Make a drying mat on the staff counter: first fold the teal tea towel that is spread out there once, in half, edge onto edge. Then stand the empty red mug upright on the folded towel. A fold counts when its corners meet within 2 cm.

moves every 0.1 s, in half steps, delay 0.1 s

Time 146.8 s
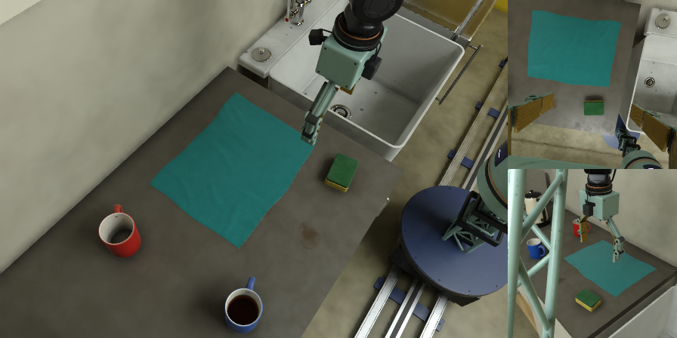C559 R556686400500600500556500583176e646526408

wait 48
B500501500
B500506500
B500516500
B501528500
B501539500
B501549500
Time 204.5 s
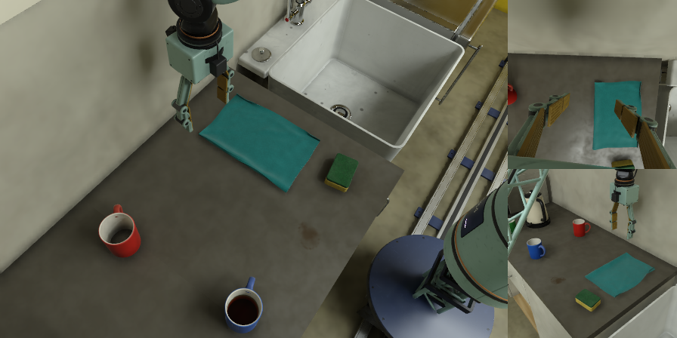C559 R481701410501600501567499574114e576552385

R438500402497510503500
R439502401497510503500
R436502401497508503500
R435502399499508501500
R439502401499510501500
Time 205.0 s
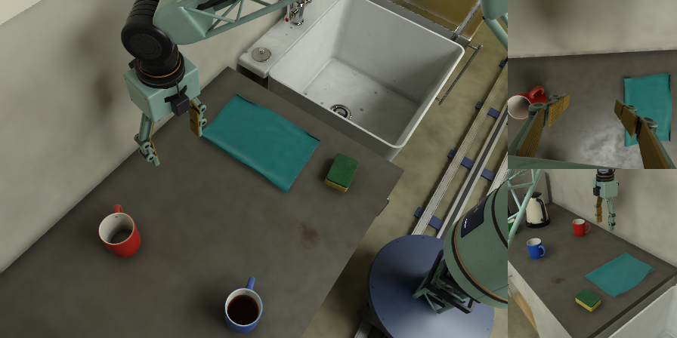C559 R464701384501600501573499568114e566560371

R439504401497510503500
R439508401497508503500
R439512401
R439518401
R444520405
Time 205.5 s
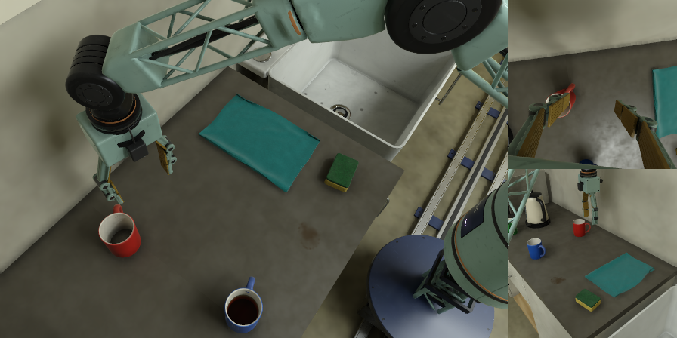C559 R449703359501600501578498563114e557572357

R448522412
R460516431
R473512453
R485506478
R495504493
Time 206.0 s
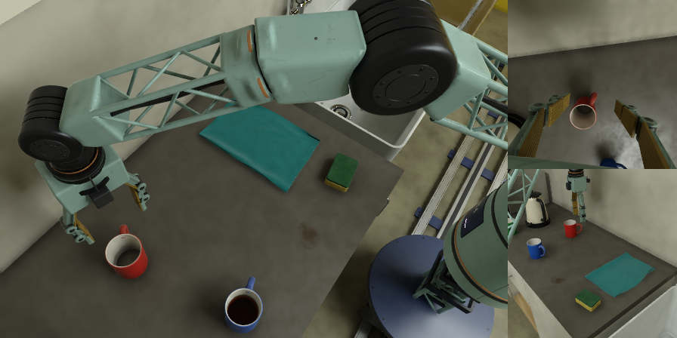C559 R437707338501600501578498563114e549586345

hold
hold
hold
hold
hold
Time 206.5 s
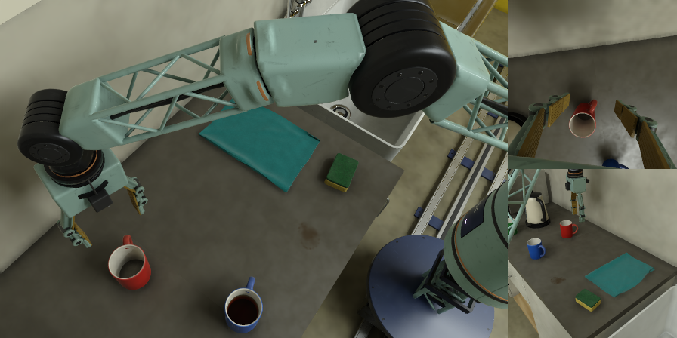C559 R437707338500600500578500563114e549586345

hold
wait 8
R506502484
R517506464
R527508441
R532512429
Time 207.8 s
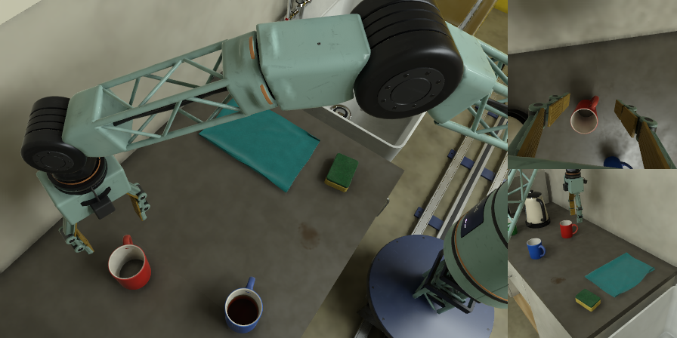C559 R439708333500600500578500563114e550585344

R534528428
R527544438
R517558464
R507562487
R500552500
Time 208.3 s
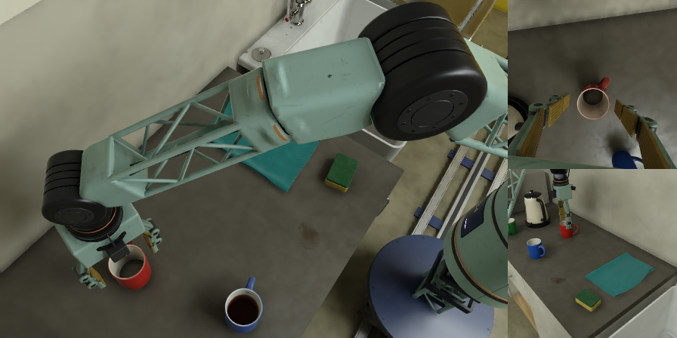C559 R446718319500600501578499563114e552583334

R500540500
R500520500
R500508500
hold
hold
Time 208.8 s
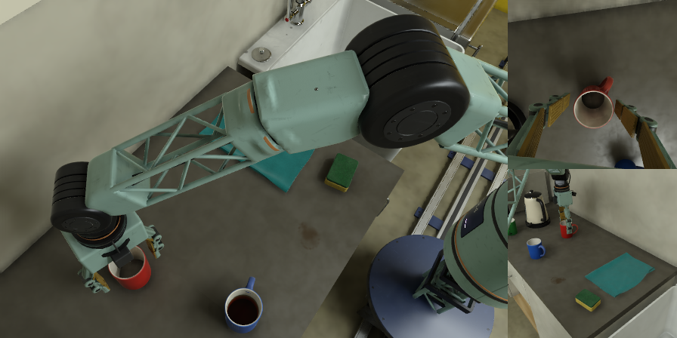C559 R446725319500600500578500563114e549587334

hold
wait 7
R500500500500500500460
R500500500500500500460
R500500500500500500460
R500500500500500500460
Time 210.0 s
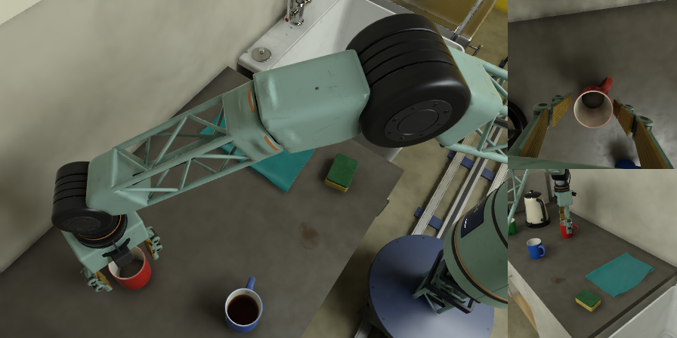C559 R446725319500600500578500563097e550587334

R500500500500500500470
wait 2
R500498500
R500492500
R500474500
R502452504
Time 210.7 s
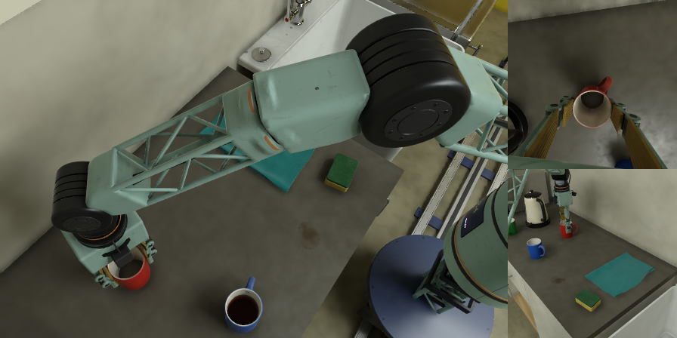C559 R446725319500600500578500563075e550587334

R517442526
R536446552
R554464574
R563482588
R566498593
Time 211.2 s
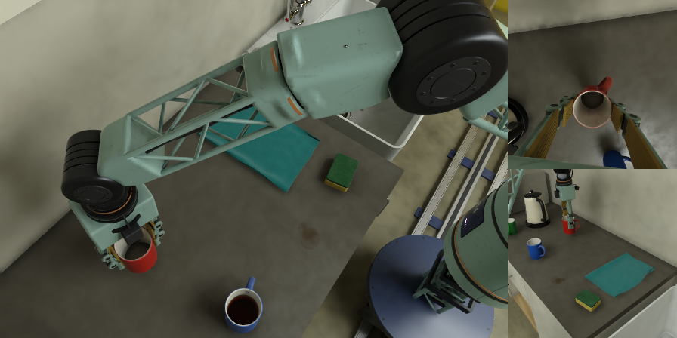C559 R452713328499600500578501563075e557573340

R568498595
R569496593
R568496592
R566498593
R565498595
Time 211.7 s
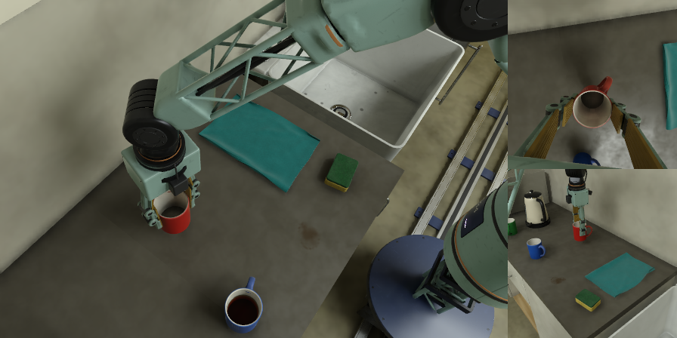C559 R469713352498600499578502563075e566559354

R566498593
R565498592
R566498593
R566498593
R566498593
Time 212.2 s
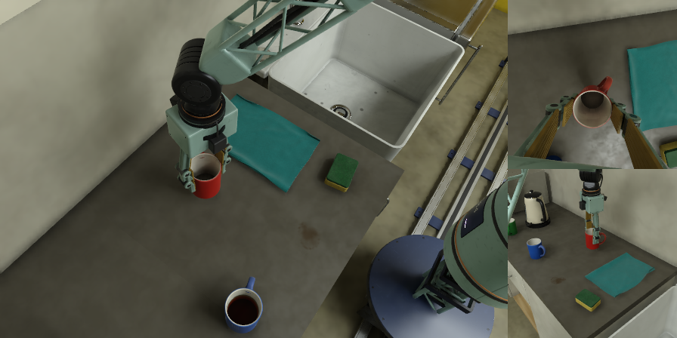C559 R486713376499600499578502563075e574550368

R566496593
R566498593
R566498593
R566498593
R565502592
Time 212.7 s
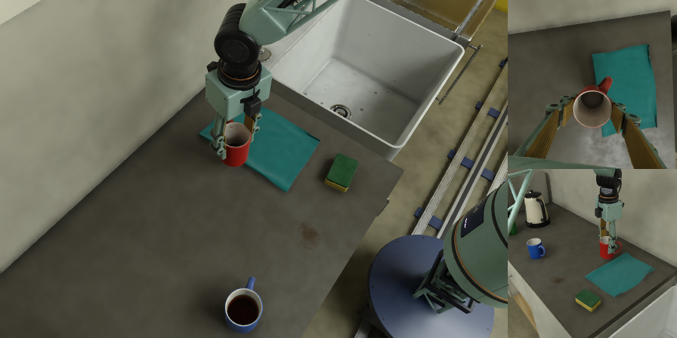C559 R503713400499600499578502563075e583543382

R560512585
R550526573
R533540544
R512546519
R501538501
